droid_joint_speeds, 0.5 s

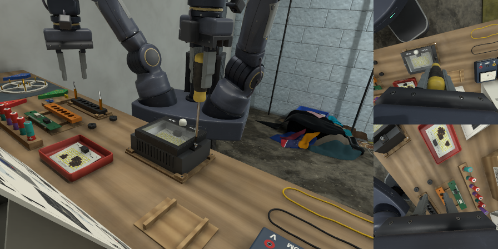R joints 26 16 44 96 -31 81 -22, 425 -227 971, 0 0 -100, 72 -69 0, 39. L joints -28 25 -14 75 -13 87 160, 483 153 1024, 0 0 -100, 60 80 -1, 29. Torso joints 404. Base. Camera 978 285 1163, -86 -27 -43, -32 94 5

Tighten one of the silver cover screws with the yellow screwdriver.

[0.00, 0.00, 0.00, 0.00, 0.00, 0.00, 0.00, 0.64, -0.35, 0.07, -0.55, 0.07, 0.22, -0.10, 0.07, 1.00, 0.000, 0.000, 0.000, 0.000]
